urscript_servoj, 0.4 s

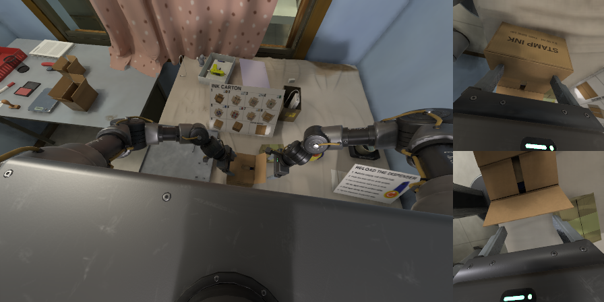R joints 69 34 -120 108 -39 -23 63, 375 -176 151, 0 26 -97, 100 0 0, 95. L joints 45 22 -90 93 -44 -26 48, 376 9 122, 0 -47 -88, 100 0 0, 96. Torso joints 940. Base. Camera 109 7 873, 41 6 -91, 14 -99 0
servoj([1.2032, 0.5923, -2.0946, 1.8817, -0.6756, -0.3932, 1.0939]) # right
rq_move(35) # right
servoj([0.7895, 0.3760, -1.5697, 1.6173, -0.7711, -0.4484, 0.8404]) # left
rq_move(31) # left
set_torso([0.940])
set_base([0.000, 0.000, 0.0000])

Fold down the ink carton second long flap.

servoj([1.2012, 0.4193, -2.0612, 1.8508, -0.7449, -0.4284, 1.2540]) # right
servoj([0.7860, 0.3717, -1.5725, 1.6042, -0.7673, -0.4469, 0.8348]) # left
set_base([0.000, 0.000, 0.0001])
